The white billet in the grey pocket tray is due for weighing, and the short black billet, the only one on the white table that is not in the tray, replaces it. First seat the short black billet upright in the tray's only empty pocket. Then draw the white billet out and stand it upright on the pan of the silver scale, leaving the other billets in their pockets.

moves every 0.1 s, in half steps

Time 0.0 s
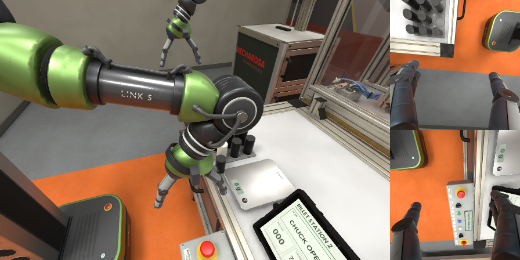C539 R496592306500600500596500527126t500425646i512574647m488574647e431506303 L483559433500600500404500472126t500575645i512426647m488426647e422468421

R496496500t500501500i500499500m500499500 L491496499
R502492506499504498500t500502501i500498501m500498501 L491506499501500497500
R513486512500508494500t500509503i500493502m500493502 L488522498500500496500
R526476522498516490500t500508500i500493500m500493500 L488540498501500493500e470570495
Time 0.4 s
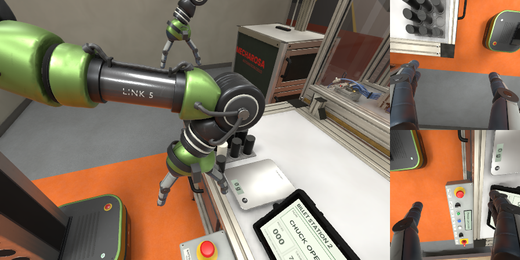C539 R497591307502600500597499525123t500430647i512570648m488570648e431506303 L483561433501600500404501472126t500575645i512426647m488426647e422470421

R536468531499522486500t500506500i500499500m500499500 L484556498503500490500e453606491
R542460535498526484500t500509502i500494502m500494502 L480568497504500488500e446616489
R546456540500530483500t500502499i500497499m500497499 L475574497503500486500
R552446548501536482500t500508499i500491499m500491499 L463584493503500481500
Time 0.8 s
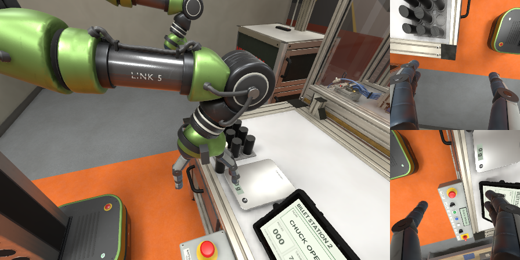C539 R505585312510599498599490510109t500438648i512563648m488563648e433504305 L481573432507600502404508472126t500575645i512426647m488426647e414487420

R560436558503544480500 L451596490504500479500
R562424568503552480500t500507499i500492499m500492499 L431600484505500474500
R562412574505556481500t500509499i500490499m500490499 L410594480506500472500
R557404583509560484500t500510499i500489499m500489499 L385582477505500470500
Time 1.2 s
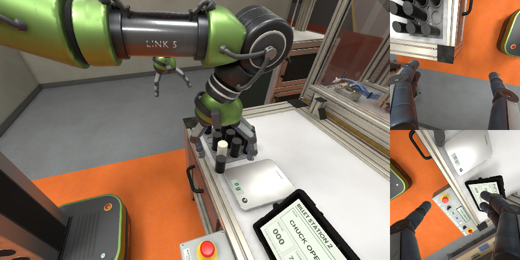C539 R515574322519598495597480485093t500445646i512555647m488555647e437499309 L473587430519598504406519473126t500575645i512426647m488426647e395510416

R548394593513564488500t500510500i500489500m500489500 L362562473505500470500
R538388599514566492500t500506500i500494500m500494500 L350538470506500472500
R526384604516566498500t500508500i500493500m500493500 L348510470507500474500
R516382604519564503500t500501500i500498500m500498500 L362492473506500476500
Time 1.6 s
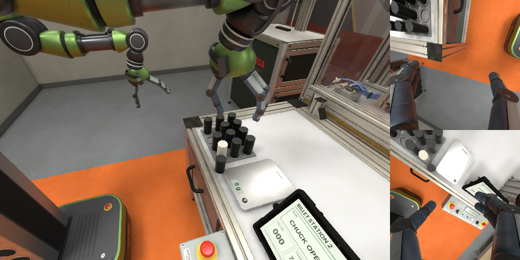C539 R523554340522597494581478445071t500456646i512544646m488544646e440494314 L447595425536593508411537474126t500575645i512426647m488426647e361530409

R508384605521560509500t500504500i500495500m500495500 L395484480503500481500
R500388603522556513500t500508499i500493500m500493500 L430486487502500488500
R494396597522550517500t500501500i500498500m500498500
R489408584520542518500t500506500i500495500m500495500
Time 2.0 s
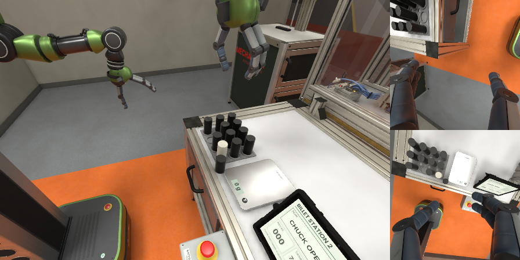C539 R524536357514599500560491421062t500461645i512540646m488540646e443487319 L435593423542590509414543474126t500575645i512426647m488426647e343533405

R487426564515530516500t500498500i500501500m500501500 L496498500
R487448542511518511500
hold
Ri500501500m500501500
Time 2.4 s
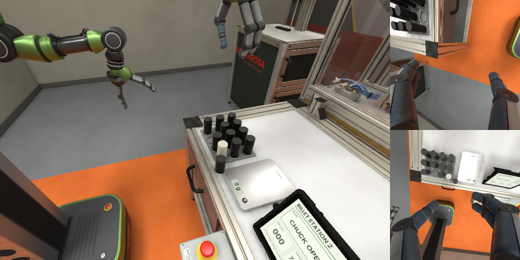C539 R522528364508600504552499414063t500459645i512540646m488540646e444484322 L435593423542590509414543474126t500575645i512426647m488426647e342533405

hold
R497498499
hold
hold
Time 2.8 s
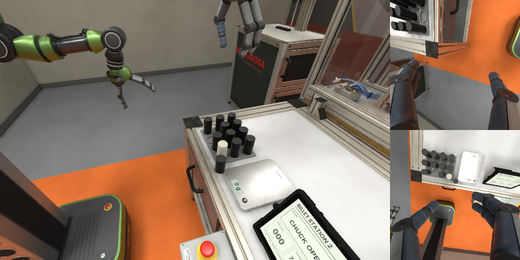C539 R522528364508600504552500414064t500459645i512540646m488540646e444484322 L435593423542590509414543474126t500575645i512426647m488426647e342533405

R497500499 L500502500
R496506500e503502501 L499508498e504508500
R495514498e503512501 L497516499e504518500
R495526498e503522501 L497524499e504528500
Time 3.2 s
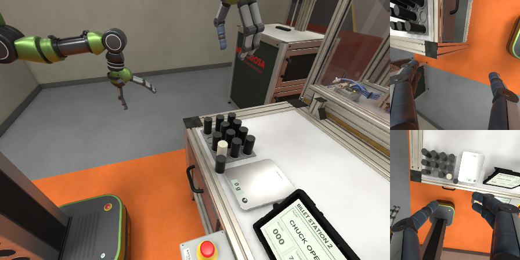C539 R522530364508600504552500414064t500459645i512540646m488540646e444485322 L435595423542590509414543474126t500575645i512426647m488426647e342534405

R497534499e504530500 L498532501e504536500
R497542499e504538500 L498542501e504544500
R497550499e503544501 L498552501e504550500
R497558499e503548501 L497560499e504552500
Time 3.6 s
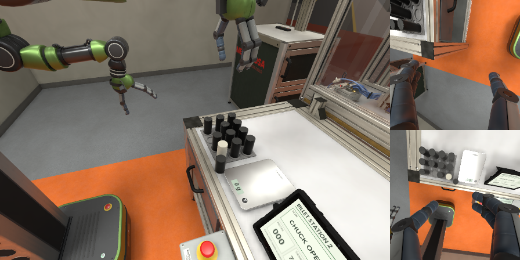C539 R522537364508600504552500414064t500459645i512540646m488540646e444491322 L435603423542590509414543474126t500575645i512426647m488426647e342541405

R497564499e503550501 L497564499e504554500
R497562499e503550501 L497562499e504554500
R496556500e503550501 L499556498e504554500
R496550500e503548501 L499552498e504554500
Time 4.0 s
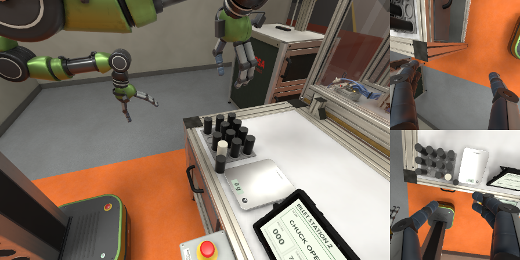C539 R522548364508600504552500414064t500459645i512540646m488540646e444501322 L435613423542590509414543474126t500575645i512426647m488426647e342550405

R496550500e503548501 L500552500e504554500
R497552499e503548501 L498552501e504554500
R497554499e503548501 L498554501e504554500
R497552499e503548501 L497552499e503554501
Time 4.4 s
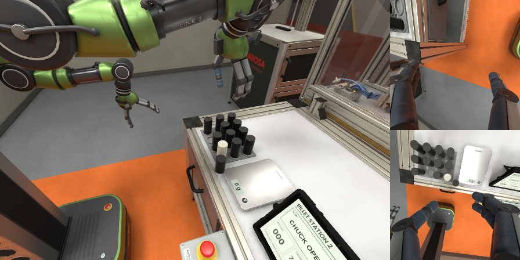C539 R522556364508600504552500415064t500459645i512540646m488540646e444510322 L435621423542590509414543474126t500575645i512426647m488426647e342559405

R497552499e503548501 L497554499e503554501
R497550499e503548501 L497552499e503554501
R497550499e503548501 L497552499e504554500
R497552499e503548501 L500554500e504554500
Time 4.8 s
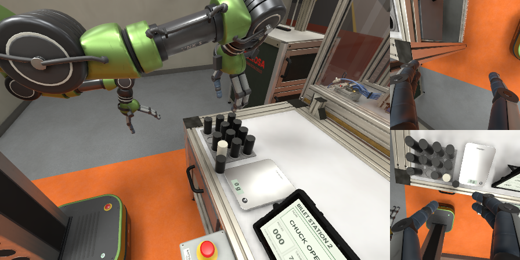C539 R522566364508600504552500414064t500459645i512540646m488540646e444519322 L435631423542590509414543474126t500575645i512426647m488426647e342568405

R496552500e503550501 L500552500e504554500
R496552500e503550501 L500552500e504554500
R497554499e503550501 L497554499e503554501
R497554499e503548501 L497554499e503554501
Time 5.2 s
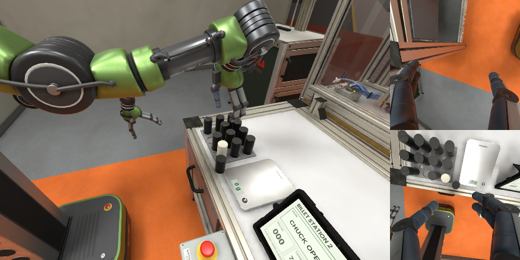C539 R522575364508600504552500414064t500459645i512540646m488540646e444528322 L435640423542590509414543474126t500575645i512426647m488426647e342577405

R497552499e503548501 L497552499e503554501
R497552499e503548501 L498554501e504554500
R497552499e503550501 L498552501e504554500
R497554499e503550501 L498554501e504554500
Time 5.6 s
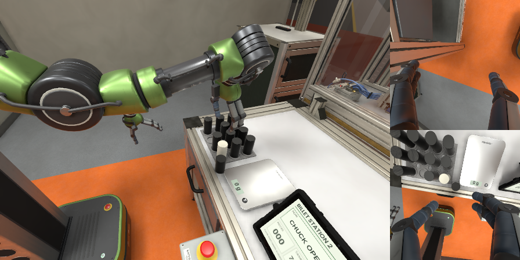C539 R522584364508600504552500414064t500459645i512540646m488540646e444537322 L435649423542590509414543474126t500575645i512426647m488426647e342586405

R497552499e503550501 L499552498e503554501
R497552499e503550501 L499552498e503554501
R497552499e503550501 L499552498e503554501
R497552499e503550501 L498554501e503554501
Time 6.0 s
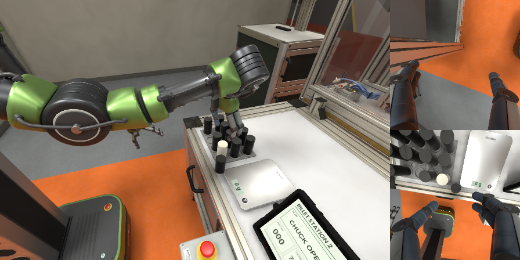C539 R522593364508600504552500414064t500459645i512540646m488540646e444546322 L435658423542590509414543474126t500575645i512426647m488426647e342595405

R496552500e503550501 L498552501e503554501
R496552500e503550501 L498554501e503554501
R497550499e503548501 L499552498e503554501
R497552499e503548501 L499554498e503554501
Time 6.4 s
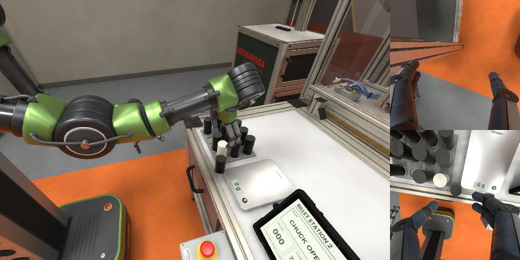C539 R522601364508600504552500414064t500459645i512540646m488540646e444555322 L435666423542590509414543474126t500575645i512426647m488426647e342604405

R497552499e503548501 L499552498e503554501
R497554499e503550501 L498552501e503554501
R497554499e503550501 L498552501e503554501
R497550499e503550501 L498550501e503554501
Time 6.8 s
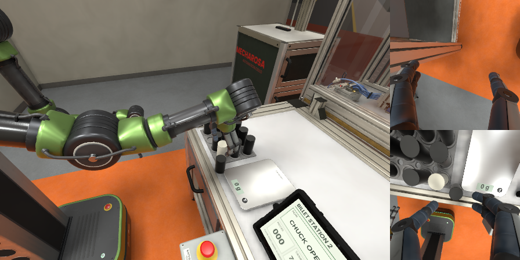C539 R522611364508600504552500414064t500459645i512540646m488540646e444564322 L435676423542590509414543474126t500575645i512426647m488426647e342613405

R497544499e503548501 L498546501e503554501
R497536499e504544500 L500538500e503552501
R497528499e503532501 L499530498e503540501
R497518499e503520501 L499520498e503526501
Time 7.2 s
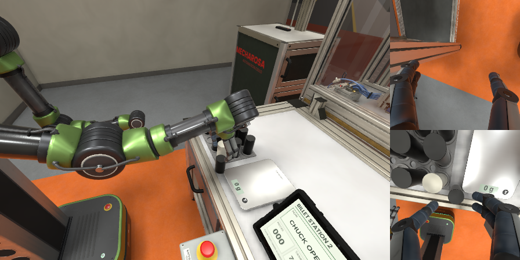C539 R522617364508600504552500414064t500459645i512540646m488540646e444572322 L435683423542590509414543474126t500575645i512426647m488426647e342622405

hold
hold
L498500501
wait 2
R497510499
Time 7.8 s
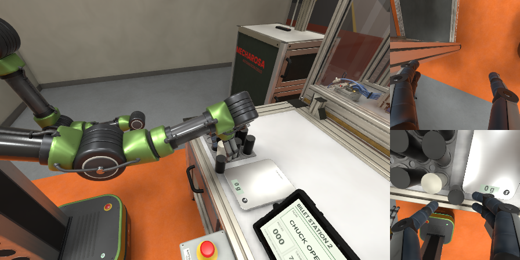C539 R522618364508600504552500414064t500459645i512540646m488540646e444573322 L435683423542590509414543474126t500575645i512426647m488426647e342623405

R495520498500502500500
R495538498
R495550498
R497552497
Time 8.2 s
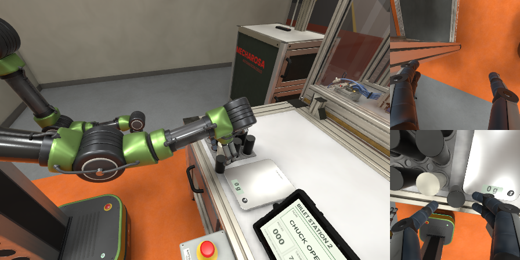C539 R522622364507600504551500414064t500459645i512540646m488540646e444575321 L435683423542590509414543474126t500575645i512426647m488426647e342623405

R497542499t500504500i500496500m500496500
R497524499t500512500i500488500m500488500
R497512499t500512500
R497504499t500512500i500488500m500488500
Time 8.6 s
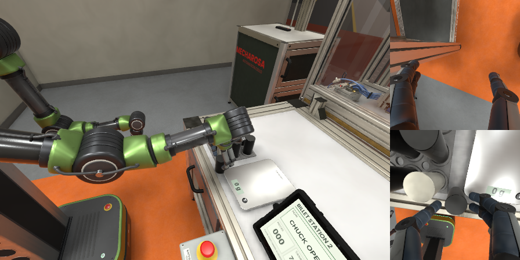C539 R521629364507600504551500414047t500468645i512532647m488532647e443576321 L435683423542590509414543474126t500575645i512426647m488426647e342623405

Rt500505500i500496500m500496500
Rt500504499i500497499m500497499
Rt500509498i500493499m500493499
Rt500513496i500489497m500489497
Rm500490498
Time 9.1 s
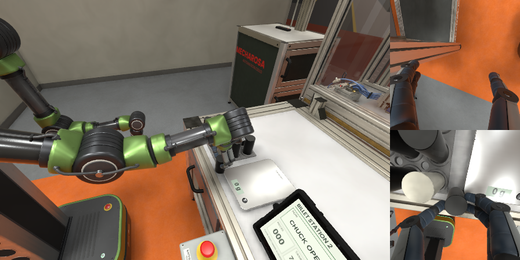C539 R522629364507600504551500414033t500476645i512525646m488525646e443576321 L435683423542590509414543474126t500575645i512426647m488426647e342623405

Rt500512497i500490498m500490498
hold
R496496500
R495496498
hold
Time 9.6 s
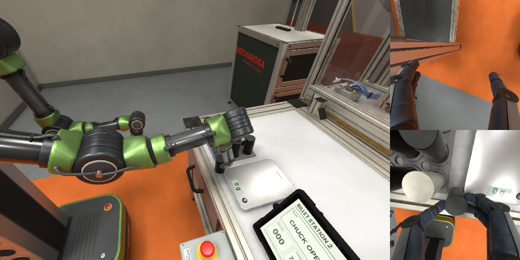C539 R521629364508600504551500414032t500476645i512525647m488525646e443576321 L435683423542590509414543474126t500575645i512426647m488426647e342623405

hold
hold
R496484500
R496468500
R498436501
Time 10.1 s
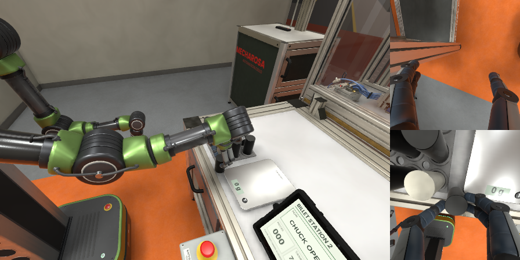C539 R521628364508600504551500414032t500476645i512525647m488525646e443576321 L435683423542590509414543474126t500575645i512426647m488426647e342623405

R499410503
R501388502
R500384500
R499404498
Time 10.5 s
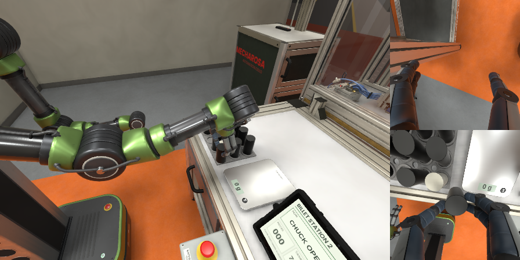C539 R521614364508600504551500414032t500476645i512525647m488525646e445573322 L435683423542590509414543474126t500575645i512426647m488426647e342623405

R497430497
R497462497
hold
hold
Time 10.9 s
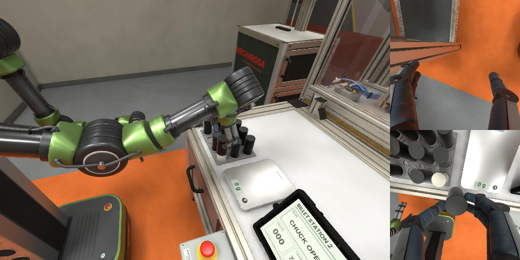C539 R521603364508600504551500414032t500476645i512525647m488525646e446570322 L435683423542590509414543474126t500575645i512426647m488426647e342623405

hold
hold
R496498506500504500500
R494496513500510500500
R493496526500522500500
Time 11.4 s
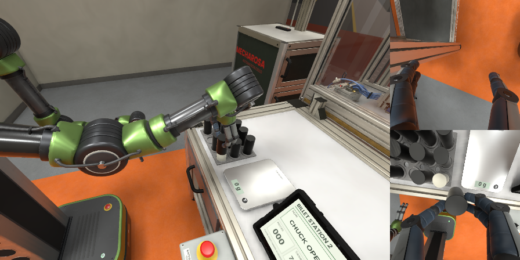C539 R521603364507600504549500413032t500476645i512525647m488525646e446570322 L435683423542590509414543474126t500575645i512426647m488426647e342623405

R492496540500532500500
R490496551500540500500
R491498558500546500500
R491498558500548500500
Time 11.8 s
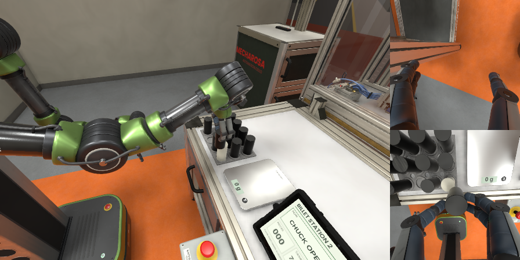C539 R520602373508600502527500404032t500476645i512525647m488525646e444572326 L435683423542590509414543474126t500575645i512426647m488426647e342623405

R490500560500548500500
R491498558500548500500
R490498560500548500500
R491498558499548498500
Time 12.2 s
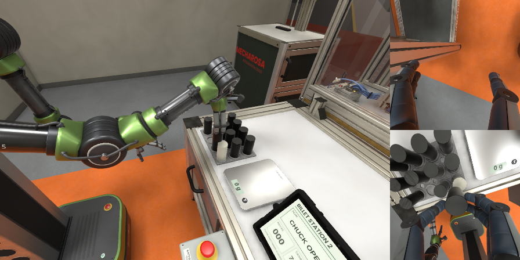C539 R519603382507600500503499400032t500476645i512525647m488525646e441574331 L435683423542590509414543474126t500575645i512426647m488426647e342623405

R491498559499548498500
R491498559499546498500
R491498558500546500500
R491496558500546500500
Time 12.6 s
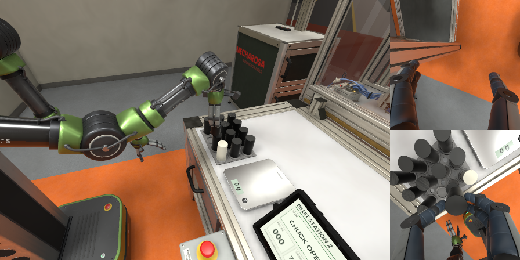C539 R518603392507600497476499403032t500476645i512525647m488525646e438574337 L435683423542590509414543474126t500575645i512426647m488426647e342623405

R493496557499548498500
R494498554499548498500
R492504551499548498500
R492516544500542500500
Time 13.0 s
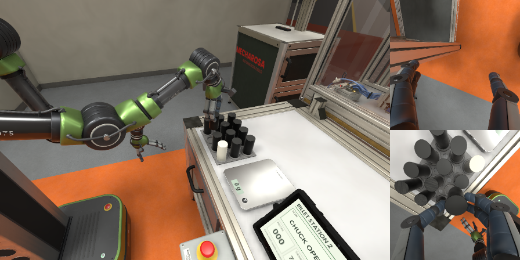C539 R517603402505600494447498415032t500476645i512525647m488525646e436571343 L435683423542590509414543474126t500575645i512426647m488426647e342623405

R493530537500534500500
R493554526501522497500
R493576514
R493590505
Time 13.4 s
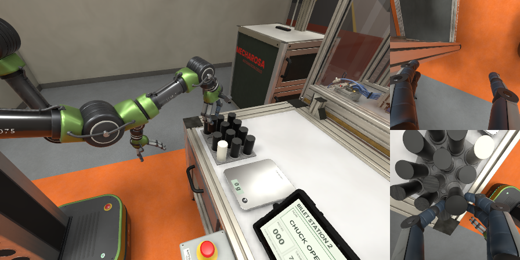C539 R516611406505600494437498422032t500476645i512525647m488525646e433572346 L435683423542590509414543474126t500575645i512426647m488426647e342623405

R496588500500502500500
R497570499500500500500
R497546499
R497524499
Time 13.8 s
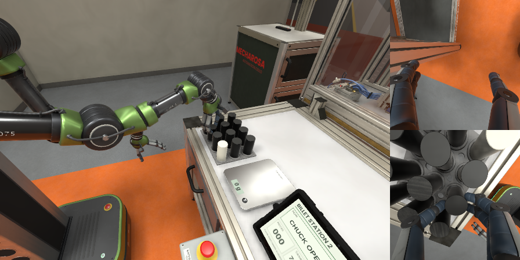C539 R516624407505600494437498422032t500476645i512525647m488525646e432574346 L435683423542590509414543474126t500575645i512426647m488426647e342623405

hold
hold
hold
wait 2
R501498502
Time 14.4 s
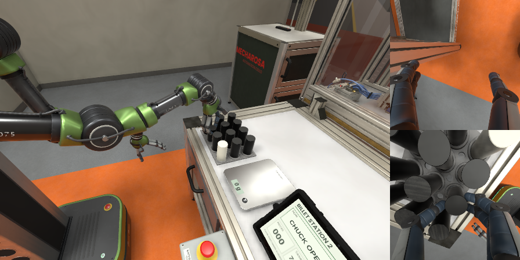C539 R516625407505600494437499422032t500476645i512525647m488525646e432575346 L435683423542590509414543474126t500575645i512426647m488426647e342623405

R501500504
R502502506
R501506504
R500508500t500511497i500489497m500490497
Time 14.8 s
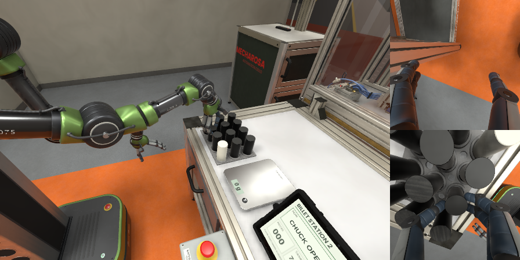C539 R517627408505600494437498422032t500476645i512525647m488525646e432573346 L435683423542590509414543474126t500575645i512426647m488426647e342623405

R499508498
R499510498
R499510498
R500504500
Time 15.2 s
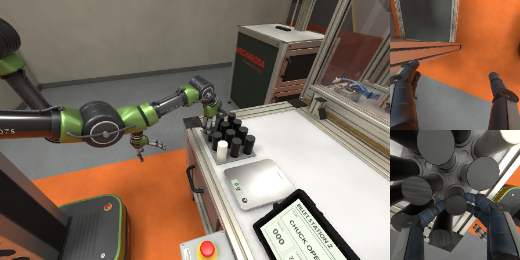C539 R517628408505600494437498422032t500476645i512525646m488525646e433572347 L435683423542590509414543474126t500575645i512426647m488426647e342623405

hold
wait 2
R497498499t500505499i500495499m500495499
Rt500499500i500499500m500499500
R497496499t500498500i500502500m500501500
